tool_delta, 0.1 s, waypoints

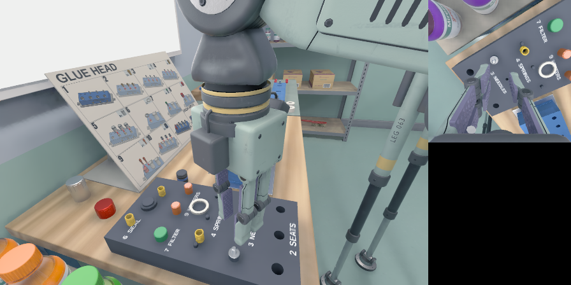R 18 215 188, 1 100 1, -67 0 75, 29. Base. Camera 277, -3 48 88, 100 6 0

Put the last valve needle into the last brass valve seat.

R520489516500501500500
